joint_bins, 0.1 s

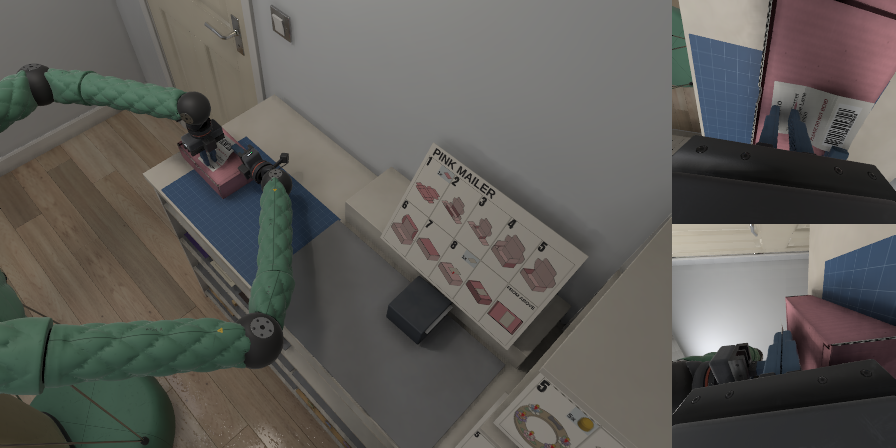R joints 65 32 -82 83 -20 37 -15, 861 65 90, 4 99 -12, 17 -12 -98, 0. L joints 70 35 -75 100 74 -96 -28, 782 97 75, 0 0 -100, 100 -1 0, 14. Torso joints 733. Base. Camera 365 -914 1253, 38 41 -83, 74 -68 0

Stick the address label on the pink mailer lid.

128 128 128 128 128 128 128 0 128 128 128 128 128 128 128 33 128 128 128 128
